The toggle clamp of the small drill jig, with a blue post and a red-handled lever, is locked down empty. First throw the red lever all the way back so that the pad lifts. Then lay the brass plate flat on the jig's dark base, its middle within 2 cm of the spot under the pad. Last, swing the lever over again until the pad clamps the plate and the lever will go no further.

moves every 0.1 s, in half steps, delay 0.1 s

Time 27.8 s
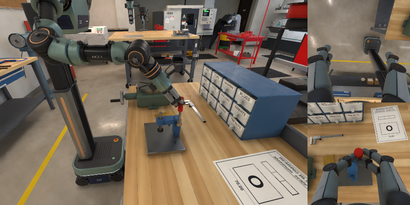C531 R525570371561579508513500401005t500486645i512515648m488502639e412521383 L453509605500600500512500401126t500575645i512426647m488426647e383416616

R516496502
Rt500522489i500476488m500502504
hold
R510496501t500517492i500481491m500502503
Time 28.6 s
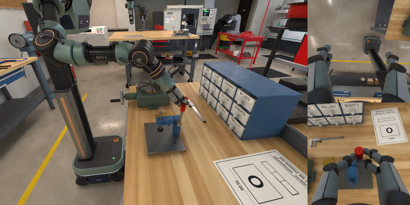C531 R527570371562578508512500401006t500486645i512517649m488501639e413521383 L454509605500600500512500401126t500575645i512426647m488426647e383416616

R482472538497492512500t500496500i500503499m500505501
R477512569492488525500t500488500i500511498m500517505
R478544589491488533500t500480500i500517497m500528506
R479572598492488539500t500474501i500514496m500535506
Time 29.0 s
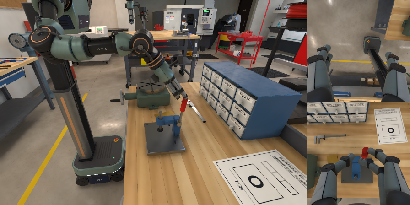C531 R525564377556583507517497401025t500480645i512536649m488507641e413520383 L453509604500600500512500401126t500575645i512426647m488426647e382417616

R476592601496488543500t500477500i500502497m500531503 L504502504
R474604603500490546500i500481503
R474618605507490548500i500463508m500511500
R473632615513488551500i500448514
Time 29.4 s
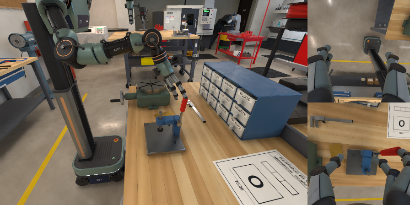C531 R522571393537593495525485404100t500453646i512597632m488543647e423532399 L453509605500600500512500401126t500575645i512426647m488426647e383416616

R509500493502500498500t500495500i500428518m500507500 L510502499
Ri500432516m500505500
R509466467i500489501
R489502495i500509502 L491494493
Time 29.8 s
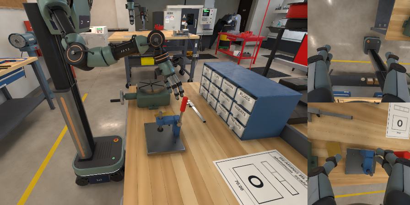C531 R524574396535593488527478406081t500448645i512542644m488551647e424535403 L455510606500600500513500401126t500575645i512426647m488426647e383417616

R489494495t500499500i500513502 L487494495
R488502505504500504500t500499500i500504501m500496500
R488518523503498512500t500502500i500499500m500499500
R490534545504496518500t500509500i500492500m500494500
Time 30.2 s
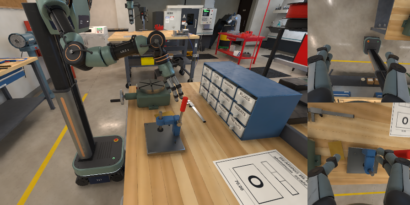C531 R522574395533594493527483405088t500446645i512551647m488552647e424534402 L453509604500600500512500401126t500575645i512426647m488426647e382416616

R488546559504496524500t500504500i500499500m500499500 L502502504
R480554562505496528500t500510500i500495500m500493500
R477556556505496526500t500499500i500503500m500501500
R479560550504496522500t500498500m500501500
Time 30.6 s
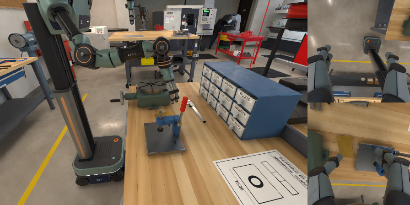C531 R519584407516599497532492405077t500452646i512546647m488548647e430537413 L454510605500600500512500401126t500575645i512426647m488426647e383416616

R482562540504498516500
R487566531503498514500 L496498498
R492568521503500510500
R495566515501500506500
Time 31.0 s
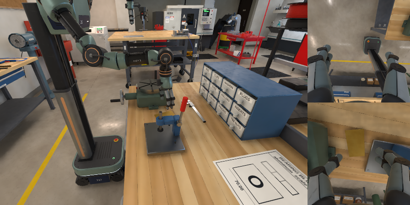C531 R515599416502600500534499406080t500451646i512548647m488548647e434538422 L454509605500600500512500401126t500575645i512426647m488426647e382417616

R497554506
R496540502
R496518498
hold
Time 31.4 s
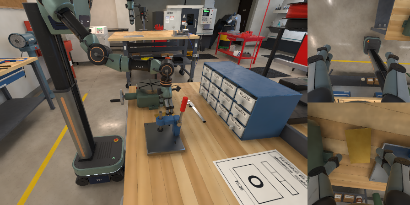C531 R515611419499600500534501406080t500451646i512548647m488548647e437537426 L454510605500600500512500401126t500575645i512426647m488426647e383416616

hold
hold
hold
hold
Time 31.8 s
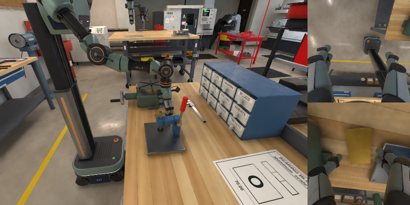C531 R514612418500600500534500406080t500451646i512548647m488548647e437538426 L454509605500600500512500401126t500575645i512426647m488426647e383416616

R500498498
R500498498
hold
hold
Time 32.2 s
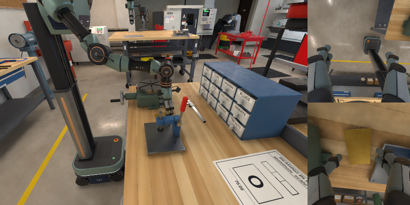C531 R515612418500600500534500406080t500451646i512548647m488548647e437537426 L454510605500600500512500401126t500575645i512426647m488426647e383416616

R500516502500498500500
R505532506498496498500
R505532506498496498500
R502526502
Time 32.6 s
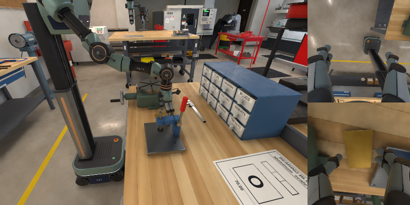C531 R516617419500600499536499407081t500451646i512548647m488548647e439536428 L454510605500600500512500401126t500575645i512426647m488426647e383416616

R498518498
R496512500
R494508501
hold
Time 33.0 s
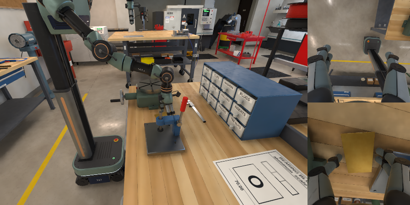C531 R516620419501600499537499407080t500451645i512548647m488548647e442534429 L454509605500600500512500401126t500575645i512426647m488426647e383416616

hold
Rt500499500
Rt500504500i500496500m500496500
Rt500505500i500495500m500495500
hold
Ri500495500m500495500
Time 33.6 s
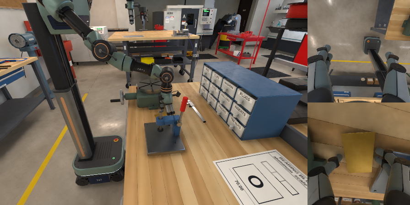C531 R516620419501600499537499407078t500452645i512547646m488547646e442534429 L454510605500600500512500401126t500575645i512426647m488426647e383416616

Ri500495500m500495500
Ri500495500m500495500
R494508499t500499500i500495500m500494500
Ri500494500
Rm500495500
Ri500495501m500495501
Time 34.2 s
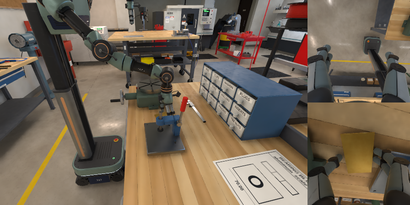C531 R516620419501600499537499407074t500451645i512542646m488542646e442534429 L454510605500600500512500401126t500575645i512426647m488426647e383416616

R494506501i500495501m500495501
R494504503m500495500
R492500503i500495500m500495500
R492498503m500499500
R494496503t500508500m500496499
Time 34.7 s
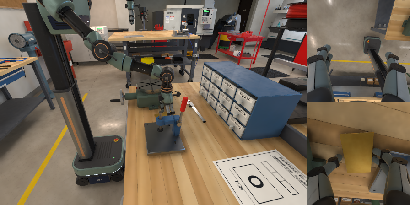C531 R516620419501600498537498407072t500451645i512540647m488540647e441534429 L454510605500600500512500401126t500575645i512426647m488426647e383416616

R494494503t500523498i500486498m500485498
R494492503t500535493i500476495m500475495
Rt500536491i500472493m500472493
Rt500535490i500470492m500470492
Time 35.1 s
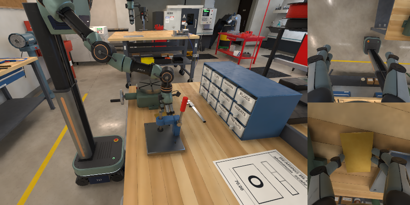C531 R516619419500600499537499407061t500459645i512537646m488537646e441535429 L454510605500600500512500401126t500575645i512426647m488426647e383416616

R496502498t500529490m500475493
Rt500530490i500475493m500474493
Rt500531490i500474493
hold
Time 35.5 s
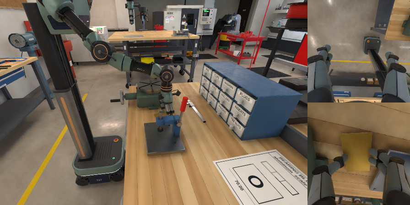C531 R516618419500600499537499407049t500466644i512532646m488531646e441535429 L454510605500600500512500401126t500575645i512426647m488426647e383416616

hold
R496496498
R496486498
R498474498
R500460498
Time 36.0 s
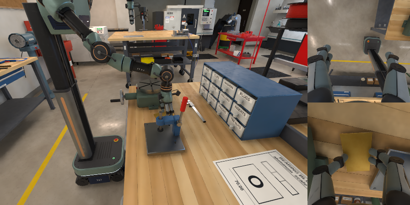C531 R516618419500600499537499407049t500465645i512531646m488531646e440536429 L454510605500600500512500401126t500575645i512426647m488426647e383416616

R496458500
R496458500
R498472500
hold
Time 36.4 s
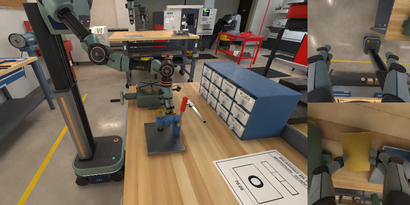C531 R516610419500600499537499407049t500465645i512531646m488531647e437537427 L454509604500600500512500401126t500575645i512426647m488426647e382417616

hold
hold
R476494484500506500500
R451494467500512500500
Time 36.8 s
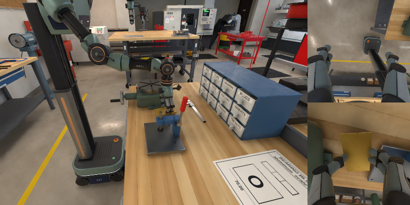C531 R516610419500600499537499407049t500465645i512532647m488531647e437537427 L454510604500600500512500401126t500575645i512426647m488426647e383416616

R433496450500516500500
R426496443502518500500
R424498439502518500500
R430498441502518500500
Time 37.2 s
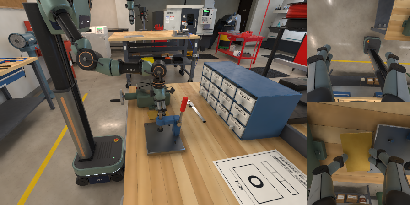C531 R504610410500600499526499403049t500465645i512532647m488531647e424542417 L454509605500600500512500401126t500575645i512426647m488426647e382417616

R448498439502516500500
R468498437500512500500
R488500441500508502500
R503500445
